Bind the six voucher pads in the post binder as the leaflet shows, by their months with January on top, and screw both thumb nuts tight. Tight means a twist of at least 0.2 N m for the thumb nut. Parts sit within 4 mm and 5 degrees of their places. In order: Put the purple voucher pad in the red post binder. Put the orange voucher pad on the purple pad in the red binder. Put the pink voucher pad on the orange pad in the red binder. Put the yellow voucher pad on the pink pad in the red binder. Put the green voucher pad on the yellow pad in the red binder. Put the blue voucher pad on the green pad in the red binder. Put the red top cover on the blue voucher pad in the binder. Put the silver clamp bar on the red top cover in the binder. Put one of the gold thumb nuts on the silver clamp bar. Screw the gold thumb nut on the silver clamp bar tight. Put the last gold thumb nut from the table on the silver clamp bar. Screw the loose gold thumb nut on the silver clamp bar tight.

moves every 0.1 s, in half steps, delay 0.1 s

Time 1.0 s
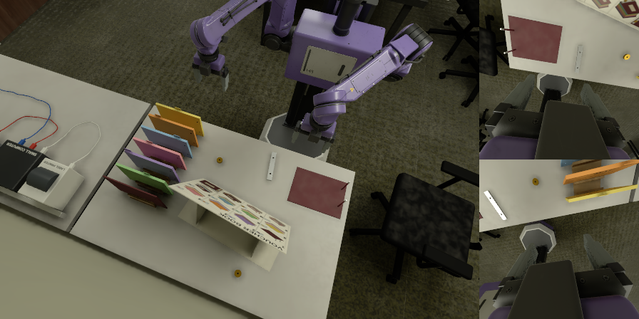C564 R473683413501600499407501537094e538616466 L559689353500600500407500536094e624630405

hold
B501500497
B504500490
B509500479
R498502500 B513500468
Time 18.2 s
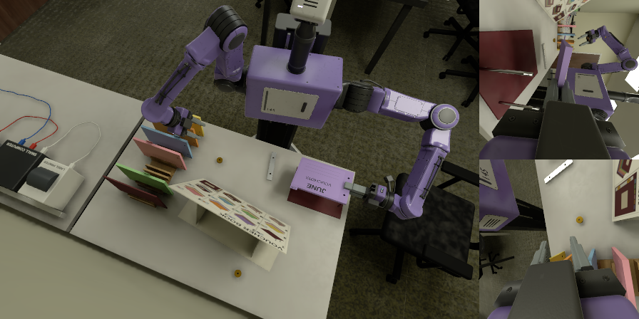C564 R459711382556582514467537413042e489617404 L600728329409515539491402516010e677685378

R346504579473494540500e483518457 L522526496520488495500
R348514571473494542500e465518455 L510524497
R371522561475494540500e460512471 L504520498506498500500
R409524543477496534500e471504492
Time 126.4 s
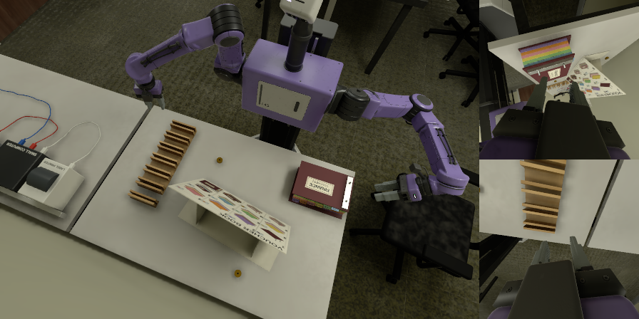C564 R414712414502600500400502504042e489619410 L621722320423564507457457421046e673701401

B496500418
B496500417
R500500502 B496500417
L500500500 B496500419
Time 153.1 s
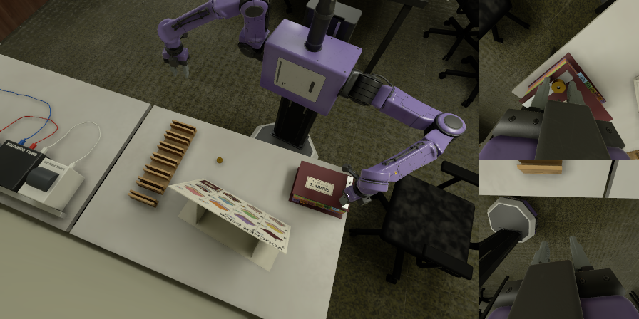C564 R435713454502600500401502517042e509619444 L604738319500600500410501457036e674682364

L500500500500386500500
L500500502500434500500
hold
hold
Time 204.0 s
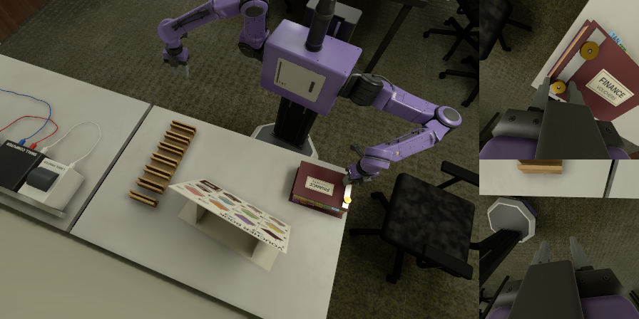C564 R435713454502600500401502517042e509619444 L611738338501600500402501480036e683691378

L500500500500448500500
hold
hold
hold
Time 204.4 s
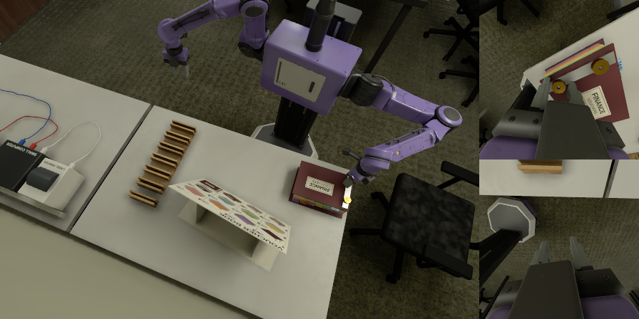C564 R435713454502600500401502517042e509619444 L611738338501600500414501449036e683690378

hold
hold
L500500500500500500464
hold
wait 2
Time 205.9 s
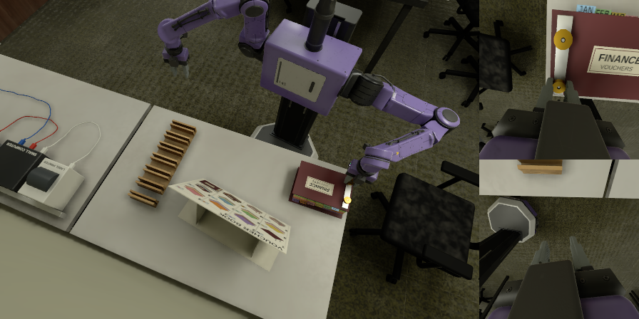C564 R435713454502600500401502517042e509619444 L611738337501600499415501553025e683693379

L498500502500652500500
L498500502500652500500
L500500504500652500500
L500500504500652500500
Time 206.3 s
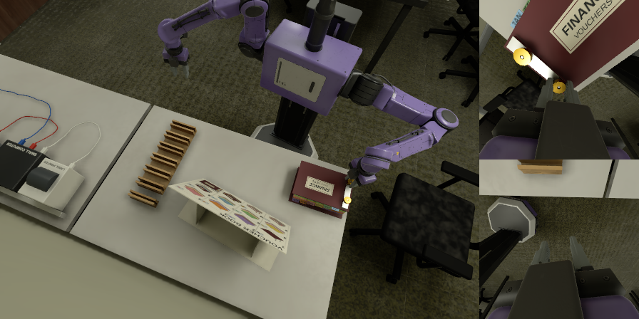C564 R435713454502600500401502517042e509619444 L611738337500600499487501599025e683694379

L500500504500652500500
L500500504500652500500
L500500504500652500500e496520500
L500500502500652500500
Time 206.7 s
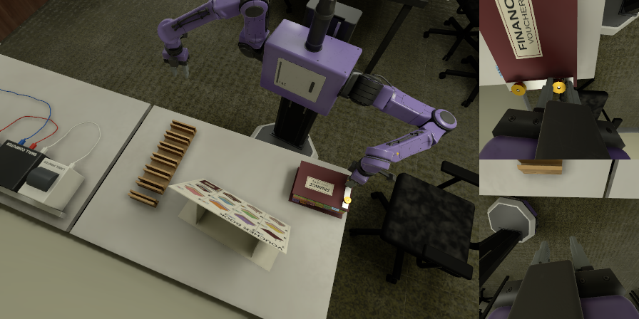C564 R435713454502600500401502517042e509619444 L611738337499600500568501574025e683696379

L500500502500652500500
L500500502500650500500
L500500502500650500500
L502500502500652500500
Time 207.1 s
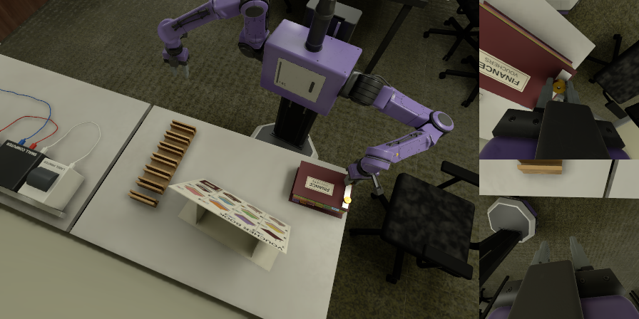C564 R435713454502600500401502517042e509619444 L610738337499600500600501495025e682699379

L502500502500652500500e494526502
L502500502500652500500
L502500502500652500500
L500500500500640500500
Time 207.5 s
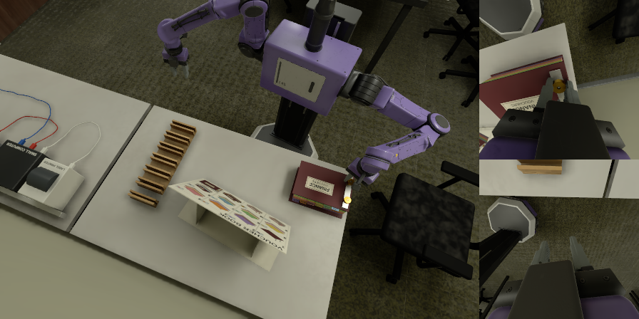C564 R435713454502600500401502517042e509619444 L610738338500600501561501421025e681702379

L500500500500598500500
L500500500500552500500
hold
hold
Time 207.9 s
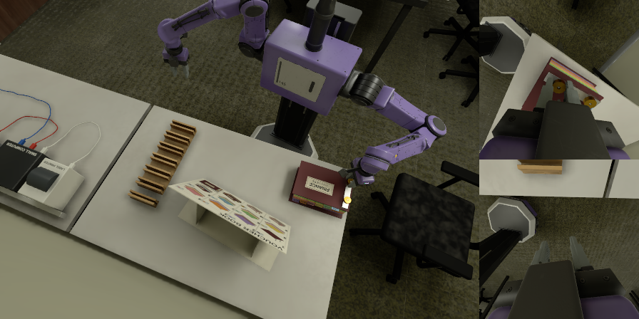C564 R435713454502600500401502517042e509619444 L611738338500600501502501400025e680705378

hold
L502500500500500500515
L502500500500500500511
hold
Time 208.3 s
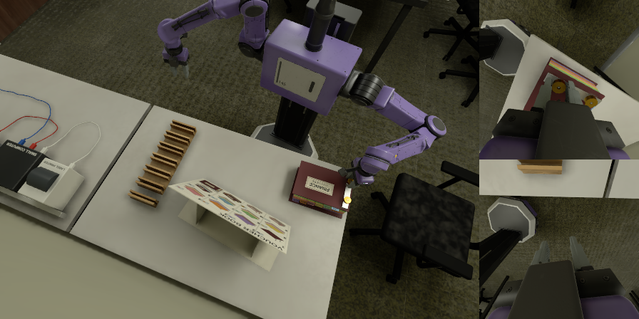C564 R435713454502600500401502517042e509619444 L611738338500600501500501400041e680705379

hold
hold
L500500500500468500500e500500500
L500500500500422500500
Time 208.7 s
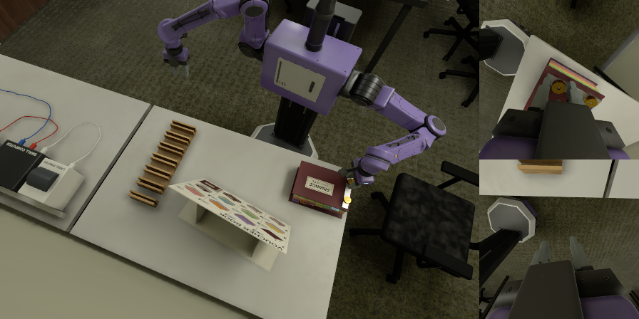C564 R435713454502600500401502517042e509619444 L611738338500600501500501400036e680705379

L500500500500378500500
L500498500500356500500
L500498502500348500500
L500498500500348500500e502480498
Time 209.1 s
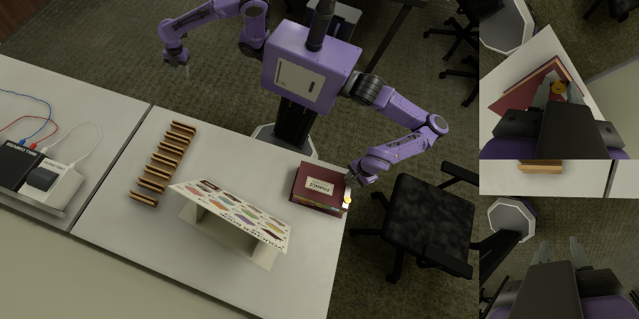C564 R435713454502600500401502517042e509619444 L611738338500600501553501415036e681702379

L498500500500346498500
L498500500500346498500
L500500500500346498500
L500498500500348500500
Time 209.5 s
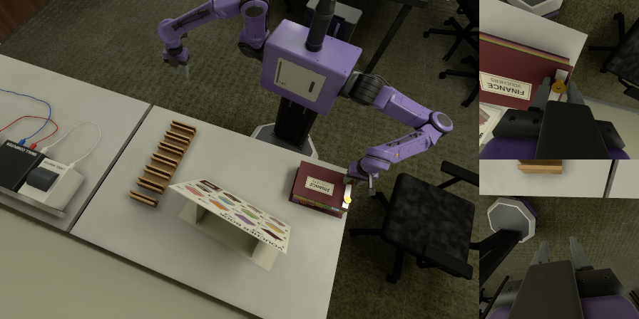C564 R435713454502600500401502517042e509619444 L610738337500600501599500487036e682699378

L500498500500348500500
L500498502500348500500
L500500502500346500500
L500500500500346500500
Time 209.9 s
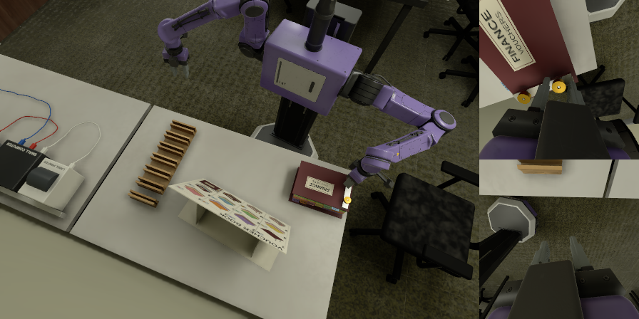C564 R435713454502600500401502517042e509619444 L611738337499600500573500568036e683696379

L500500500500346500500
L500500500500346500500
L500500500500346500500
L500500500500346500500
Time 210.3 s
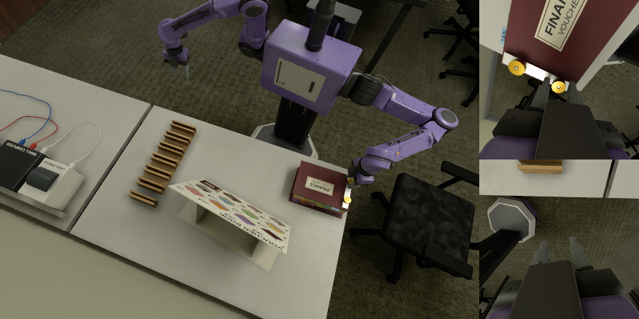C564 R435713454502600500401502517042e509619444 L611738337499600499493501600036e683694379

L500500500502348500500
L500500502502348500500
L500500502502348500500
L498498500500346500500
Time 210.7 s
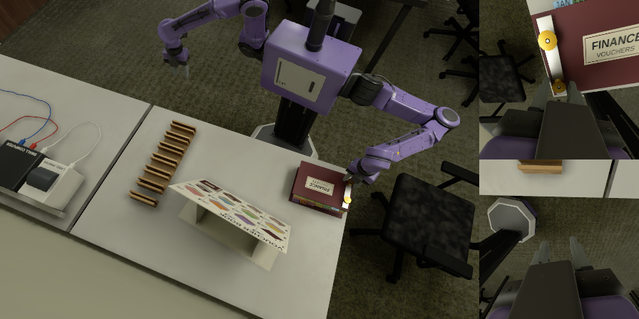C564 R435713454502600500401502517042e509619444 L611738337500600500419500558036e683692379

L500498500500346500500
L500500500500346500500
L500500500500346500500
L500500500500348500500
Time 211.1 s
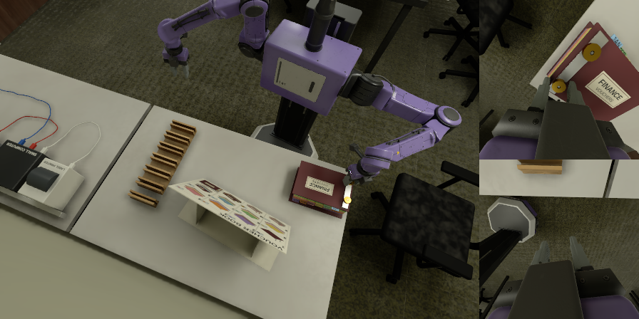C564 R435713454502600500401502517042e509619444 L611738338500600500403500474036e683691379

L500498500500378500500
L500498500500424500500
hold
hold
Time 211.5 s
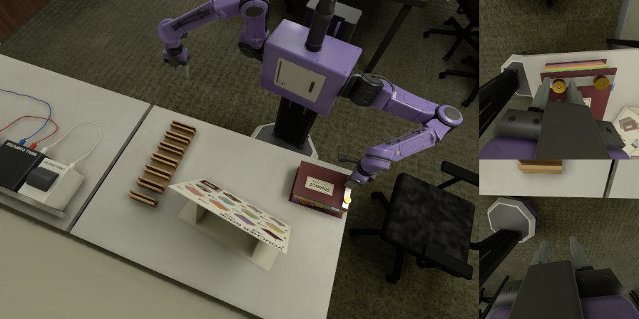C564 R435713454502600500401502517042e509619444 L611738338500600500446500416036e683690379

hold
hold
hold
L500500500500500500464
hold
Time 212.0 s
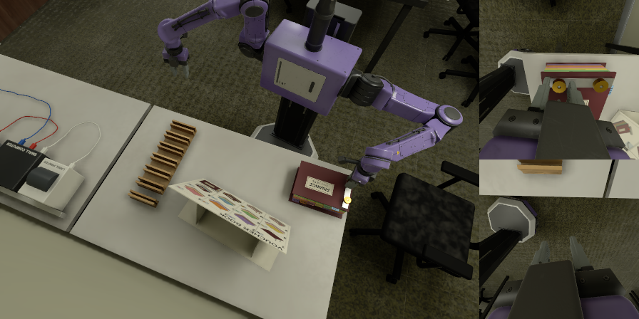C564 R435713454502600500401502517042e509619444 L611738338500600500449500414036e683690379

hold
hold
L500500500500512500500
L500502500500554500500
L500502500500602500500
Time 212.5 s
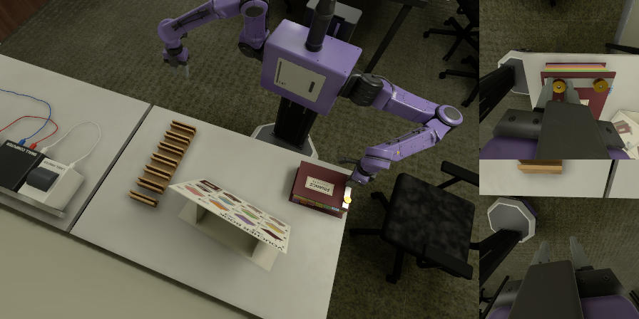C564 R435713454502600500401502517042e509619444 L611738338500600500448500414025e683690379

L500502500500636500500
L500502500500648500500e498512500
L500502500500652500500
L500502500500654500500
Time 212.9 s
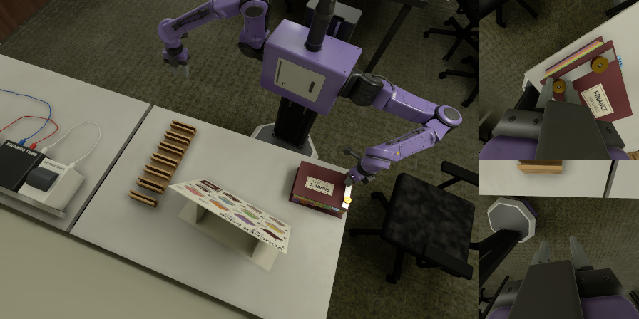C564 R435713454502600500401502517042e509619444 L611738338500600500407500464025e683691379

L498502498500654500500
L498502498500654500500
L498502498500652500500
L498502500500654500500
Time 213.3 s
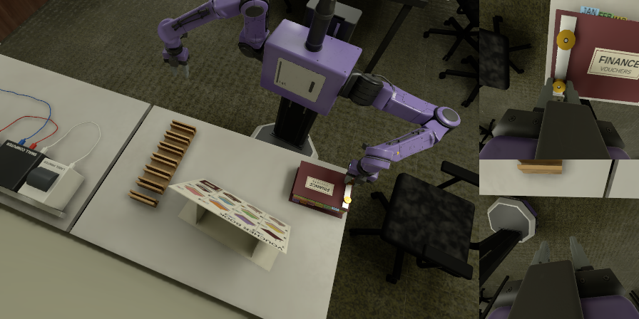C564 R435713455502600500401502517042e509619444 L611738337500600500413500549025e683692379

L498502500500654500500
L498502500500654500500
L496502500500654500500
L496502500500652500500
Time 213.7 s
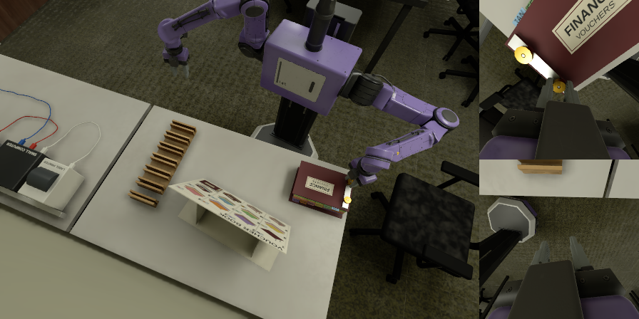C564 R435713454502600500401502517042e509619444 L611738337500600500483500598025e683693379

L496502500500654500500e496516498
L496502500500654500500
L496502500500654500500
L496502502500652500500
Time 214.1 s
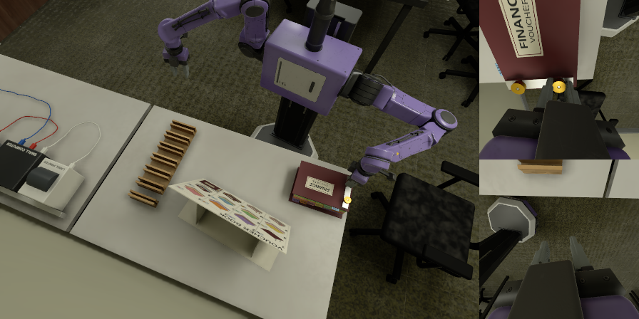C564 R435712454502600500401501517042e509619444 L611738337500600500565500576025e683695378

L498502502500652500500
L498502502500654500500
L498502502500654500500
L498502502500654500500e494522500
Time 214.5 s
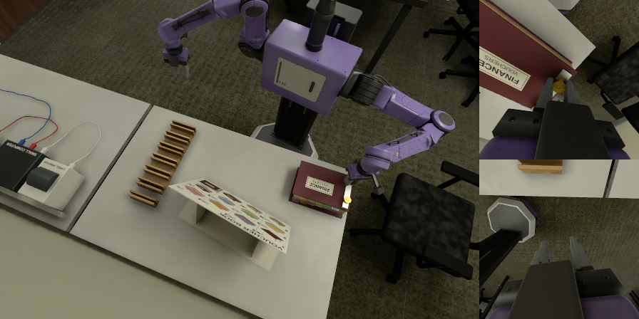C564 R435713454502600500401502517042e509619444 L610738337500600500600500498025e682698379

L498502502500654500500
L498502502500654500500
L498502502500654500500
L498502502500642500500e492530501
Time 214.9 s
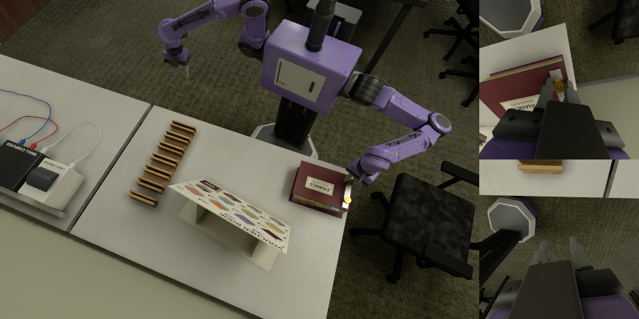C564 R435713454502600500401502517042e509619444 L610738338500600500562500421025e682701379

L500502502500600500500
hold
hold
L500502502500504500500
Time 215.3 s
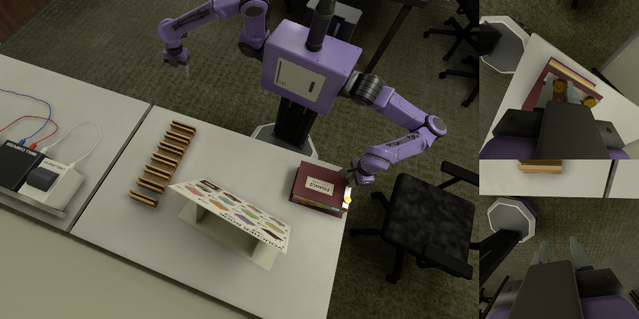C564 R435713454502600500401502517042e509619444 L611738338500600500502500400025e681705379

hold
L500500500
hold
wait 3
L500500500500500500515
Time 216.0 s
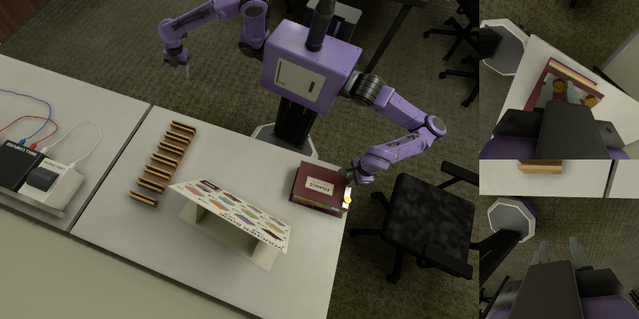C564 R435713454502600500401502517042e509619444 L611738338500600500500500400025e680705379

L500500500500500500511
hold
hold
L500500500500476500500
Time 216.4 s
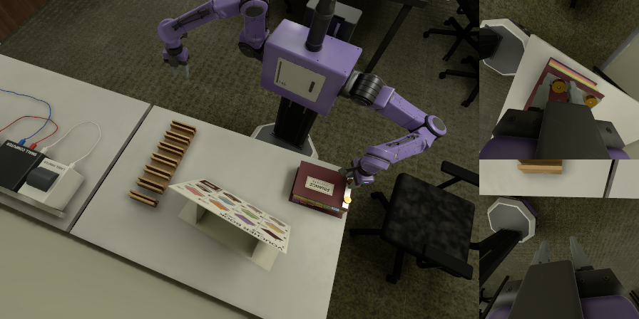C564 R435713454502600500401502517042e509619444 L611738338500600500500500400036e680705379

L500500502500430500500
L500502502500386500500
L500502502500358500500
L500502500500350500500
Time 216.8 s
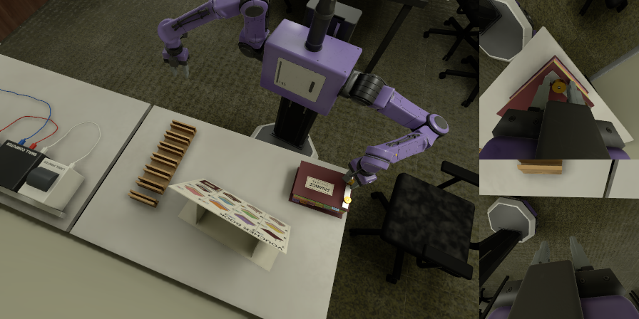C564 R435713454502600500401502517042e509619444 L610738338500600500540500408036e681703379

L500500500500346500500
L500500500500346500500
L500500500500346500500e504486500
L498500500500346500500
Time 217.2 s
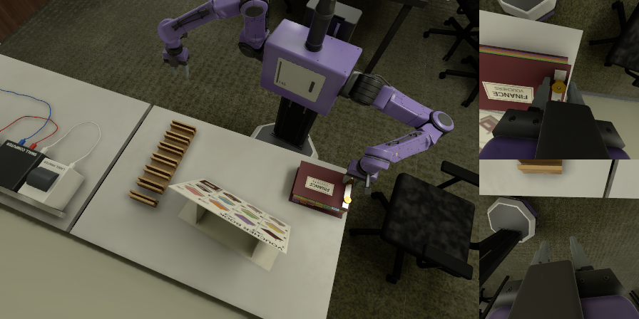C564 R435713454502600500401502517042e509619444 L610738338500600500596500473036e682698379

L500500500500348500500
L500500500500348500500
L500500500500346500500
L500500500500346500500
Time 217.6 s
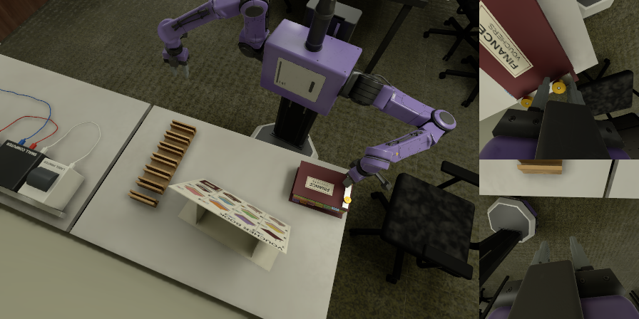C564 R435713454502600500401502517042e509619444 L610738337500600500582500557036e683696379

L500498500500346500500
L500498500500346500500
L500500500500346500500
L500500500500346500500
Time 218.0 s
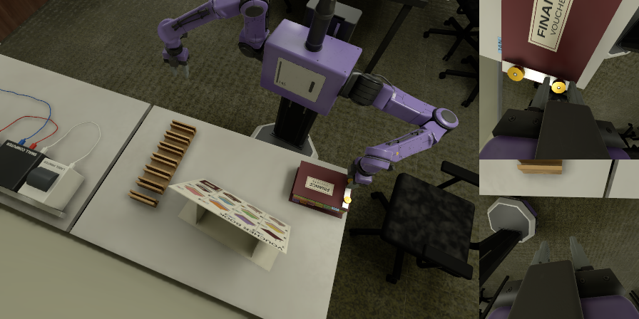C564 R435713454502600500401502517042e509619444 L611738337500600499507501600036e683694379

L500500500500346500500
L500500500500346500500
L500500500500346502500
L500500500500346502500
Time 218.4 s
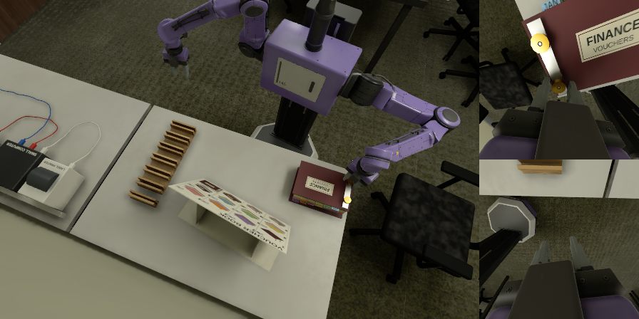C564 R435713454502600500401502517042e509619444 L611738337500600499427501569036e683692379

L500498500500348502500
L500500500502348500500
L498500500502346500500
L498500500500346500500
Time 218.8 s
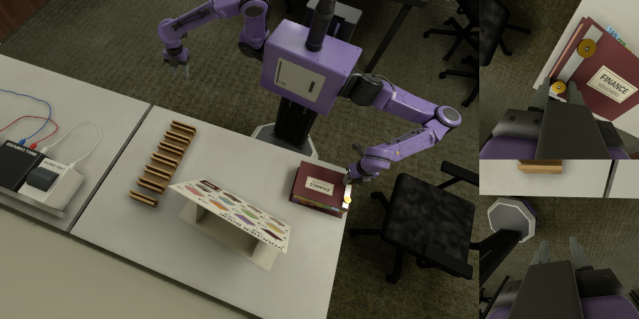C564 R435713454502600500401502517042e509619444 L611738338500600500401500488036e683691379

L498500502500346500500
L500500502500368500500
L500500500500414500500
hold
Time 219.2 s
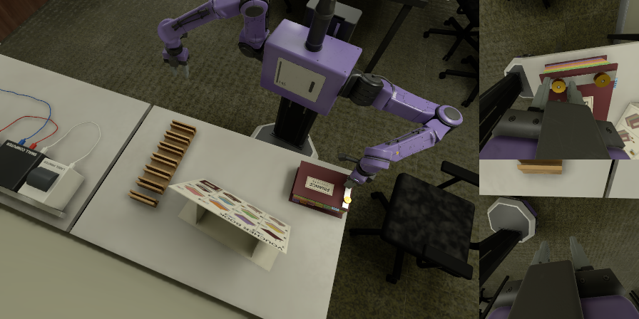C564 R435713454502600500401502517042e509619444 L611738338500600500442500418036e683690379

hold
hold
hold
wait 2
L500500500500500500464
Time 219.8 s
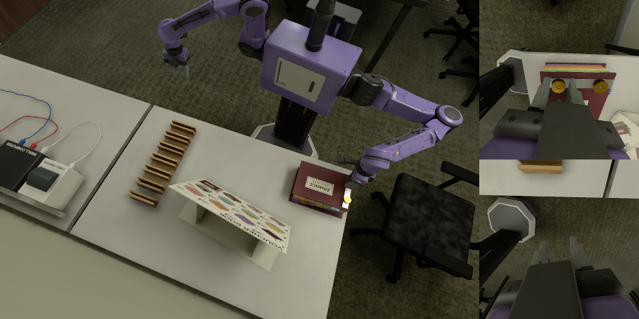C564 R435713454502600500401502517042e509619444 L611738338500600500451500413036e683689379

hold
hold
hold
L500500500500522500500
L500500502500568500500
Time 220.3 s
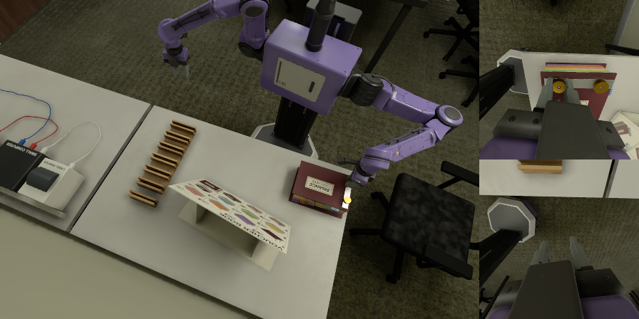C564 R435713454502600500401502517042e509619444 L611738338500600500451500413025e683689379

L500500502500614500500
L500500502500642500500
L500500502500652500500
L500500502500654500500
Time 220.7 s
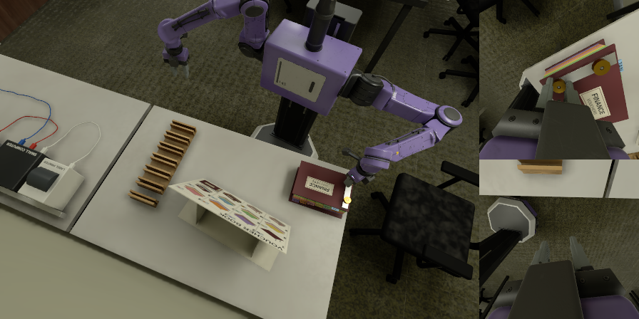C564 R435713454502600500401502517042e509619444 L611738338500600500409500458025e683690379

L500500504500654500500e498518502
L500500504500654500500
L500500504500654500500
L500500504500654500500
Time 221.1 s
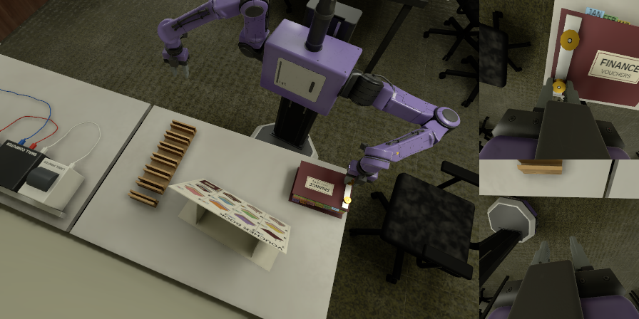C564 R435713454502600500401502517042e509619444 L611738338500600499410500544025e683692379

L500500504500654500500
L500500504500654500500
L500500504500654500500
L500500504500654500500
